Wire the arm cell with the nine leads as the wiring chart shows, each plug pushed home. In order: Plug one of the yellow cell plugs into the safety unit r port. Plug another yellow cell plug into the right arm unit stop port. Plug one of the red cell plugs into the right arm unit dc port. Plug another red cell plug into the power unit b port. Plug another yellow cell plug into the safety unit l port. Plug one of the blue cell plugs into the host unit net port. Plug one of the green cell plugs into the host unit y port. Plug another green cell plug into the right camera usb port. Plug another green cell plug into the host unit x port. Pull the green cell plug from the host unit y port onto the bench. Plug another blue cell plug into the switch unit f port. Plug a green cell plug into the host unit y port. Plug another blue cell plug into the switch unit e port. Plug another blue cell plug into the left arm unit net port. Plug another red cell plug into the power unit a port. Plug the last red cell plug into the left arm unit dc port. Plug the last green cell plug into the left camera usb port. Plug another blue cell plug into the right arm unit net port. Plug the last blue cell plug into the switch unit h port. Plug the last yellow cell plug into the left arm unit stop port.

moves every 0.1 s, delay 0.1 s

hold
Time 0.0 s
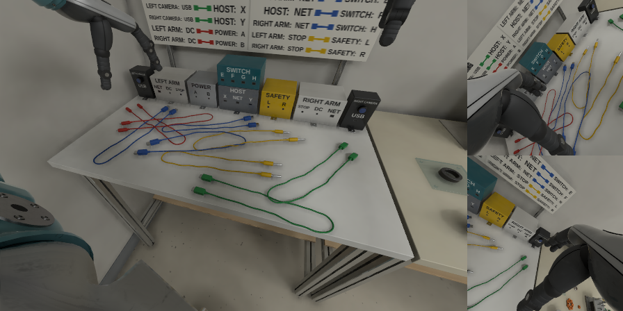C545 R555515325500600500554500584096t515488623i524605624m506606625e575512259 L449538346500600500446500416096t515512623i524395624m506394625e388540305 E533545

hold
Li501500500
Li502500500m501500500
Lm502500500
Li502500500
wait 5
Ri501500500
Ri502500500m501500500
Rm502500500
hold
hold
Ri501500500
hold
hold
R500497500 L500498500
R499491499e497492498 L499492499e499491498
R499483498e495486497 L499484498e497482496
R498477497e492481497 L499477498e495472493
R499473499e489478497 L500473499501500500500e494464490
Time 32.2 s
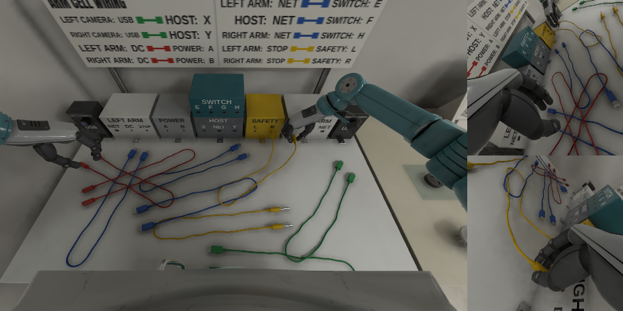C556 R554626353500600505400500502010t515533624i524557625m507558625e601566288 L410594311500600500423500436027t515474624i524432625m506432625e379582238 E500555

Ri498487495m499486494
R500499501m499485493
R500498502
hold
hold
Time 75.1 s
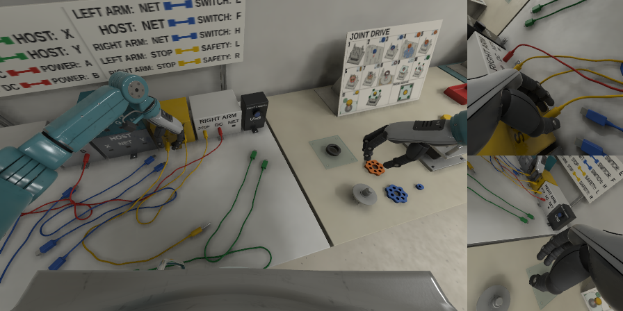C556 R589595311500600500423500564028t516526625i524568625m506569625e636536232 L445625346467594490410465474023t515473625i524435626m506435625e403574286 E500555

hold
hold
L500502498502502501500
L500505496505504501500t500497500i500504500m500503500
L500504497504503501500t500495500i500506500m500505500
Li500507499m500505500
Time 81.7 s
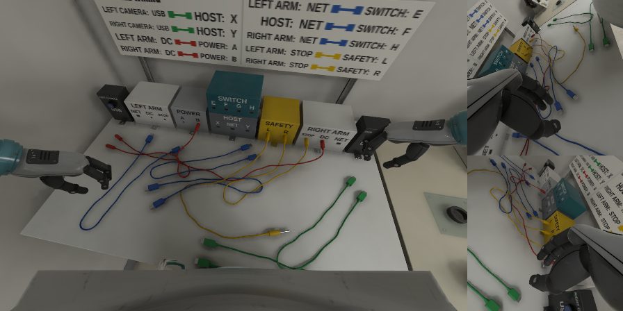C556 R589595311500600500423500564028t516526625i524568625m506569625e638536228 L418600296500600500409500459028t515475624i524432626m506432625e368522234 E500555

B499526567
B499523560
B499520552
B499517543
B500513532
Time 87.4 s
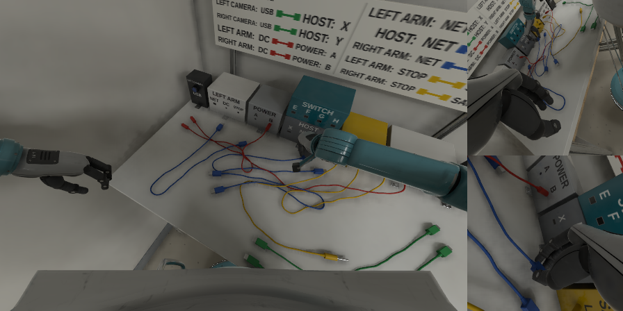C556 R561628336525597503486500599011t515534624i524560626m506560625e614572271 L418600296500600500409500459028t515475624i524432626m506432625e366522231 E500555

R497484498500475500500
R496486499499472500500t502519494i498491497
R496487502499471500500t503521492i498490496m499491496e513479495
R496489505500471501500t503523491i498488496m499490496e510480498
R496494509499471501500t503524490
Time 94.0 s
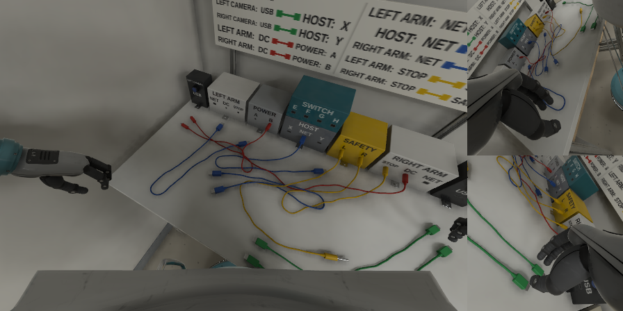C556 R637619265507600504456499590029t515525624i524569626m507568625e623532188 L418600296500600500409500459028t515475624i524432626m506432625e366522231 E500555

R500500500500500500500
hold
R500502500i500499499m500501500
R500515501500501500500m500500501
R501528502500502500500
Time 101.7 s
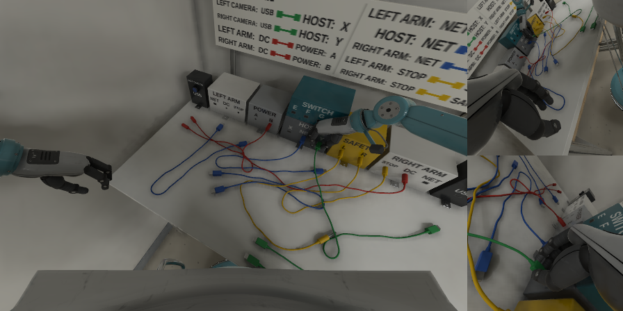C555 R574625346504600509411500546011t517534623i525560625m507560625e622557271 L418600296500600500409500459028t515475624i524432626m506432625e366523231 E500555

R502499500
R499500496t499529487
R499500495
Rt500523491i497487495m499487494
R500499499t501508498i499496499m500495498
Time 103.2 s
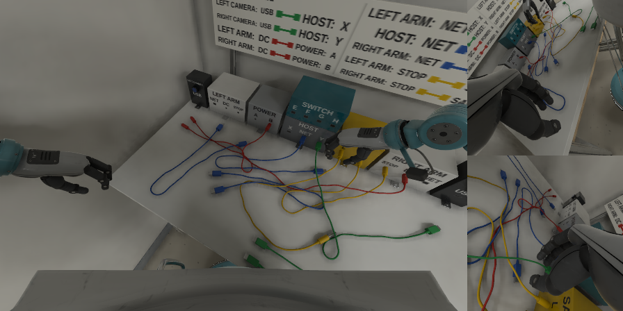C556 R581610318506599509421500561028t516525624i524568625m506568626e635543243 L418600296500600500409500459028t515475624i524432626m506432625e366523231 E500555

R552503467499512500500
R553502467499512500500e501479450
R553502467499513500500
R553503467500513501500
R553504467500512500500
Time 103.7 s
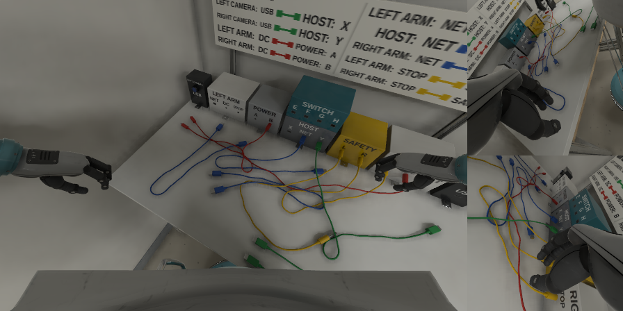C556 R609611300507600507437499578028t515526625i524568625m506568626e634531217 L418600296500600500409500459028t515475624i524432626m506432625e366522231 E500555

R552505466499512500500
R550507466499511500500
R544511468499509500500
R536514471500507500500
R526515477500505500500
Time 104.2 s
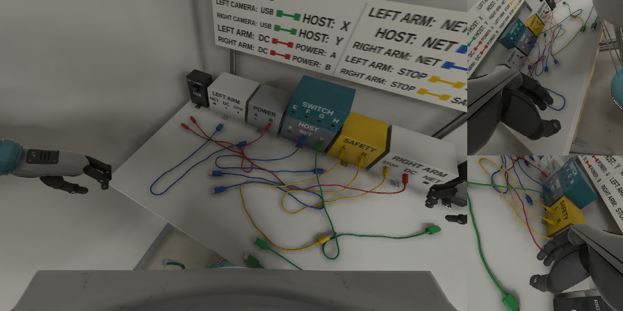C556 R634616283507600505453499588028t515526625i524568625m506568626e630530202 L418600296500600500409500459028t515475624i524432626m506432625e366522231 E500555

R518513483
R509507491
R503502497
hold
hold
R500506501500505500500
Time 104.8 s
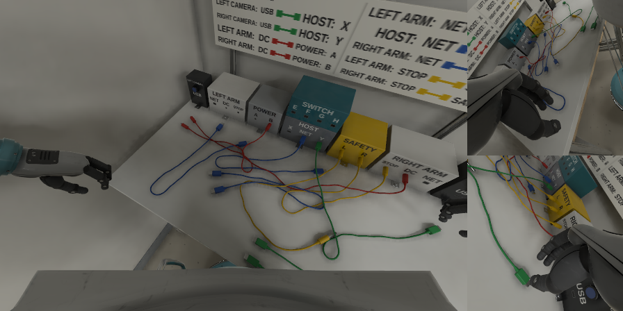C556 R639620278508600505454499589028t515526625i524568625m506568626e629533199 L418600296500600500409500459028t515475624i524432626m506432625e366522231 E500555

R500512501499510500500
R499517501499512500500
R499521502500511500500
R499523501
R500522500500502499500
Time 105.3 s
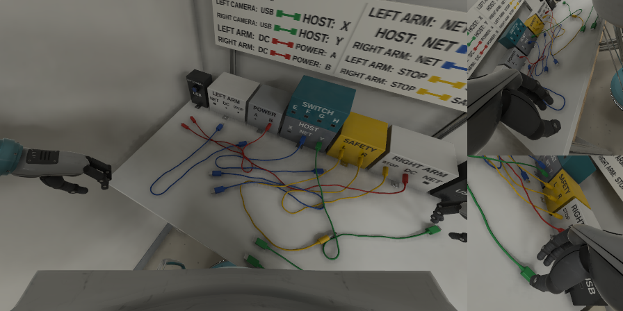C556 R638627278508600502469500595028t515526625i524568625m506568626e630532203 L418600296500600500409500459028t515475624i524432626m506432625e366522231 E500555

R500517500
R500511500t500504500i500497500m500497500
R500506500t500507500i500495500m500494500
R500502500i500495500
Rt500506500i500495500m500494500
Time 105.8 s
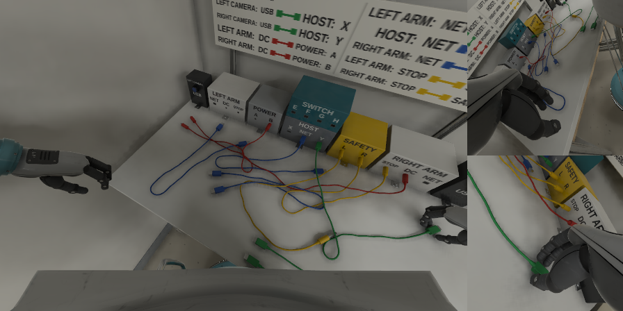C556 R638634279509600503471500596022t515529625i524566625m506566626e632536205 L418600296500600500409500459028t515475624i524432626m506432625e366522231 E500555

Rt500506500i500495500m500494500
Rt500501500i500494500m500494500
Rt501506498i499497499m500497498
Rt501516494i499494497m500494496
Rt503526490i498491496m499491494
Rt503526490i498488496m499488495
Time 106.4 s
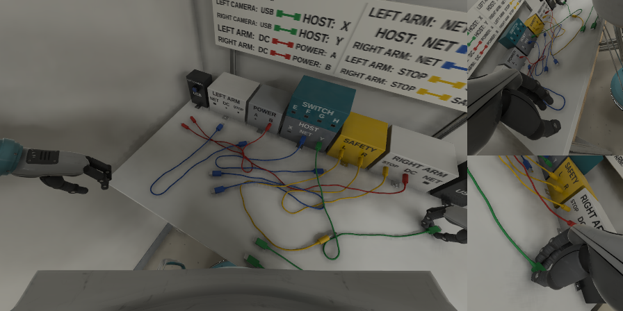C556 R638634279509600503471500596013t515533625i524562625m507560626e632536205 L418600296500600500409500459028t515475624i524432626m506432625e366522231 E500555

Rm499488494
hold
hold
R501492500
R502482500499498500500
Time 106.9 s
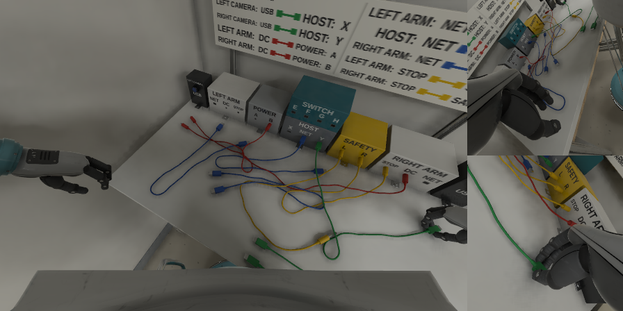C556 R638634279509600503471500596012t515535624i524561625m506560625e632537205 L418600296500600500409500459028t515475624i524432626m506432625e366522231 E500555

R504474501500490500500
R508470502500481500500
R516474505500473500500
R523481508500469501500
R528491512500467501500
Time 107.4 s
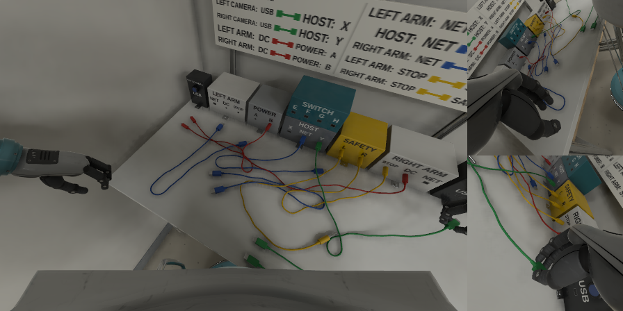C556 R642622280508600504448501585012t515535624i524561625m507560625e631537203 L418600296500600500409500459028t515475624i524432626m506432625e366522231 E500555

R529500514499468501500
R526509517499472500500
R523513519500478500500
R517514518500487499500
R511513514
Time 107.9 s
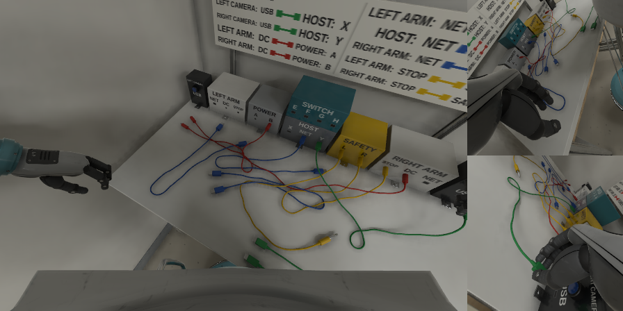C556 R656622287503600508412499547012t515535624i524561625m507560625e636542230 L418600296500600500409500459028t515475624i524432626m506432625e366522231 E500555

R505508507
hold
R500501500
hold
R501500500
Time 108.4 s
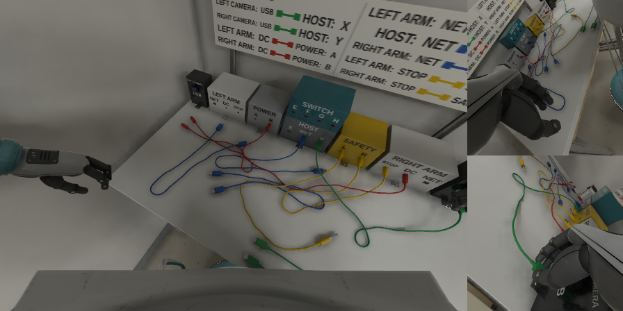C556 R659626291504600508410500543012t515535624i524561625m507560625e635543240 L418600296500600500409500459028t515475624i524432626m506432625e366522231 E500555

R503500503501500499500
R504500506502500499500
R504500506
R503500505
R503500506t502524490m499489495e498506507
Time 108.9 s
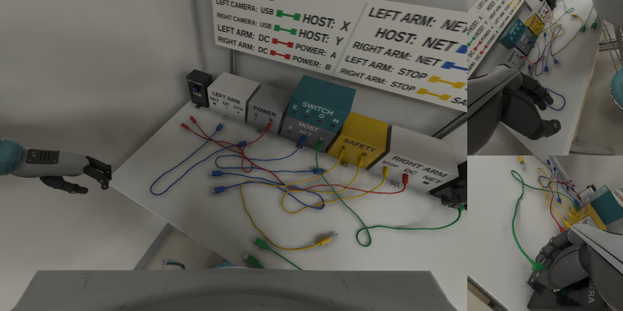C556 R660626293505599509410500543012t515535624i524561625m507560625e635543243 L418600296500600500409500459028t515475624i524432626m506432625e366522231 E500555

R503500506
hold
R501500503
hold
hold
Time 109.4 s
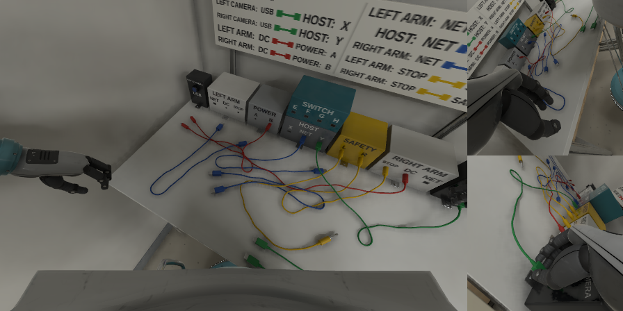C556 R661626295504600509410500543011t516535624i524562626m506560625e634545245 L418600296500600500409500459028t515475624i524432626m506432625e366522231 E500555

R502500504
R503500505t500523491i498487495
hold
hold
hold
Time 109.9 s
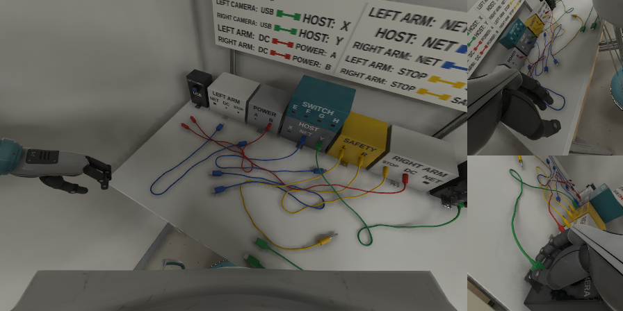C556 R661626295504600509410500543011t516535624i524562625m506560625e634545246 L418600296500600500409500459028t515475624i524432626m506432625e366522231 E500555

R503499506t501530486i497484494m499485493
R504498508t501532485i497483493m499484493
R504499509501499499500
R503500509m499484492
hold
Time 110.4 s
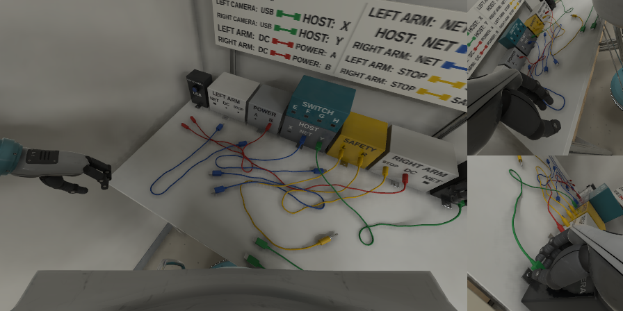C555 R662626296504600508409501542011t517535624i524562625m507560625e633546249 L418600296500600500409500459028t515475624i524432626m506432625e366522231 E500555

hold
hold
R500501501 L508501505500498500500
R498501497 L515503510500496500500
R498501497 L520505517500494500500
R499501499t500525490i498487496m499488495 L521506524500492501500
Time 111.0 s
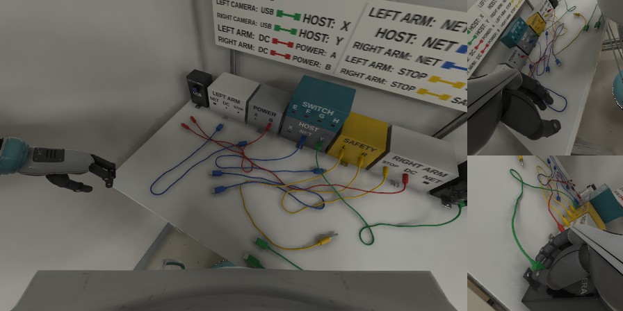C556 R662626296505599510409501542011t516535624i524561625m507560625e634546246 L421601298500600500410500456028t515475624i524432626m506432625e365525233 E500555

Rt500509498i499496499m500496499 L525507527501489501500
R500499500t501500500i500501500m500501500 L530507528501487500500
R498489497t501499500i500502500m500501500 L534506526502485500500
R495478491t501499500i500502500m500502500 L535506524502484501500
R489469480500501501500t500499500i500502500m500502500 L537506520502484502500
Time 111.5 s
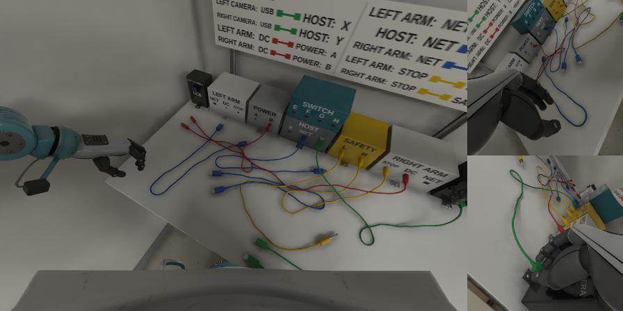C556 R661624295505599509409501542015t515533625i524563625m507562626e634544243 L435604311499600501421500439028t515475624i524432626m506432625e367554244 E500555

R481468472499502501500t500492500i500507500m500507500 L540506517501484501500
R464473478498504501500i500505500 L542506514501483501500
R448478492498506502500i500503500 L542506511501483502500
R440481509498506502500e495484475 L542507508501483502500
R439483521498506502500 L543508505501482501500
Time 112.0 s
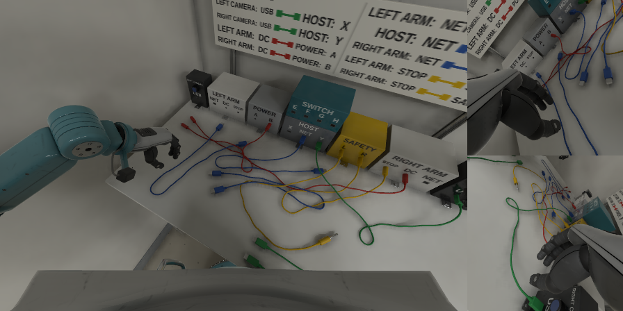C556 R643608286505600507413501549028t516526625i524569625m507568626e634537214 L459608320496600502446499416028t515475624i524432626m506432625e390583266 E500555

R439485528497507503500t499500500 L543508500502482501500
R440485530498508503500 L543509494501482502500
R440486529498507503500 L540511488501482502500
R441487528498506503500 L537514486501483502500
R446487525498506503500 L533515489501485501500
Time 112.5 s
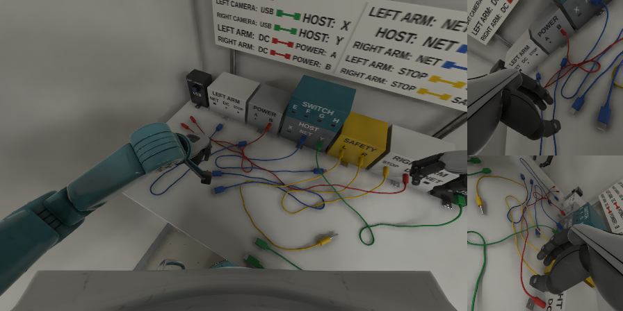C556 R611600301503600502419501559028t515525625i524568625m507568626e635535221 L481613318493600501477500403028t515475624i524432626m506432625e417596274 E500555

R453488521499505502500 L529515494501488501500
R463490517500503502500 L522513498500492501500
R473493512500502501500 L516510501500495500500e517501503
R486497507500501501500 L509505502500497500500e508499503
R495499502
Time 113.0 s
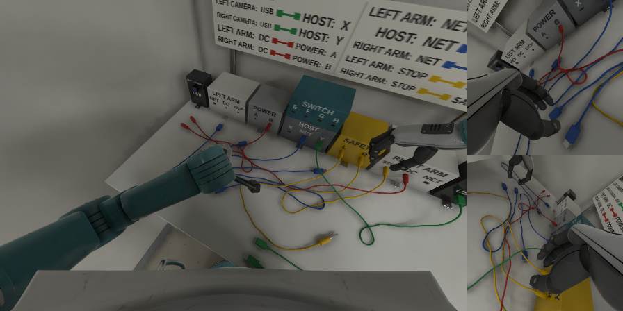C556 R592595310501600500423500564028t515525625i524568625m507569626e636536230 L493619315491600500494500400028t515475624i524432626m506432625e429599275 E500555

hold
hold
hold
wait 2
L501500501
hold
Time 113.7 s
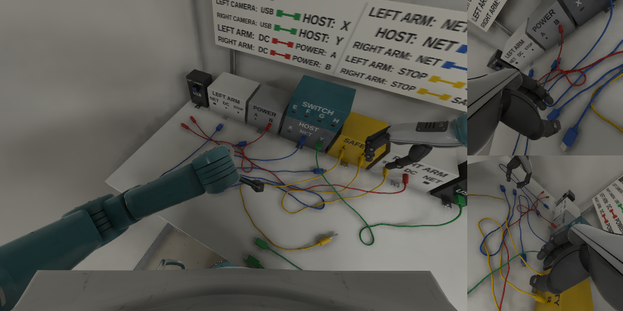C556 R590595310500600500423500564028t515525625i524568625m507569626e636537231 L493620316491600500495500400028t515475624i524432626m506432625e430599275 E500555

hold
hold
B499500499
B496501492
L500500499 B488503479
B480506464
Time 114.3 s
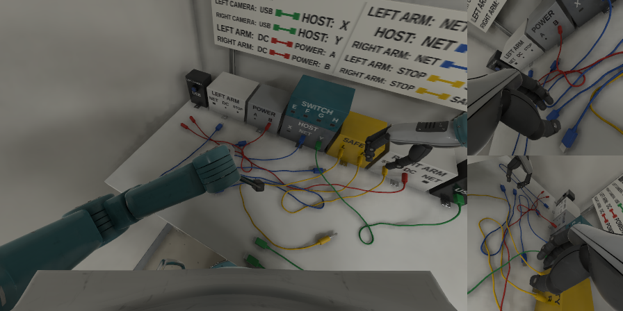C556 R590595310500600500423500564028t515525625i524568625m507569626e636537230 L494620316491600500495500400028t515475624i524432626m506432625e430599275 E500555

B472509451
B466511441
B462513434
B461514430
B460514429
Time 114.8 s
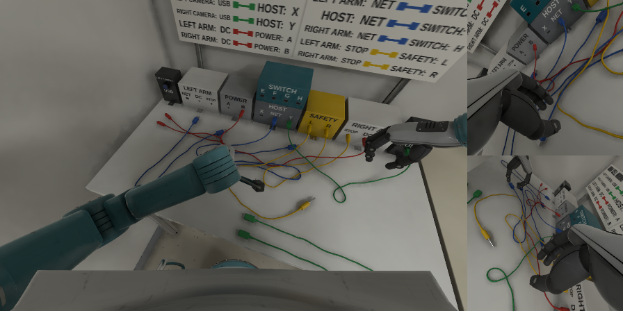C556 R590595310500600500423500564028t515525625i524568625m507569626e636537231 L494620316491600500495500400028t515475624i524432626m506432625e430599275 E500555

B462513431
B465512437
B470510446
B476508458
B484505472
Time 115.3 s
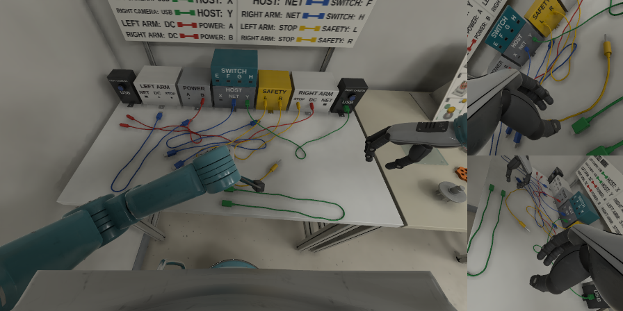C555 R590595310500600501423499564028t515525625i524568625m507569626e636537231 L494620316491600501495500400028t515475624i524432626m506432625e430599275 E500555

B493502486
hold
L500501502
hold
hold
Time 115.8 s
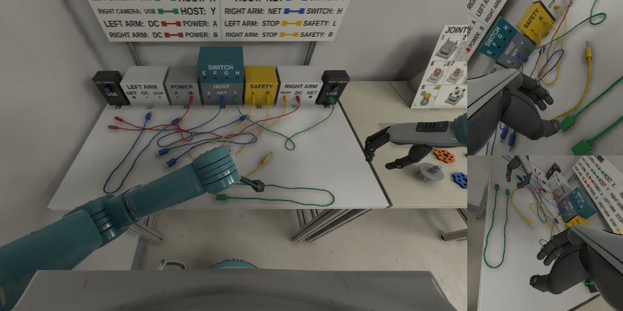C556 R590595310500600500423500564028t515525625i524568625m507569626e636537230 L494620316491600500495500400028t515475624i524432626m506432625e430599275 E500555

hold
hold
L498515499i500502500m500501500
L497529498500499500500t500499500
L497531498t500491499i499505499m500504499
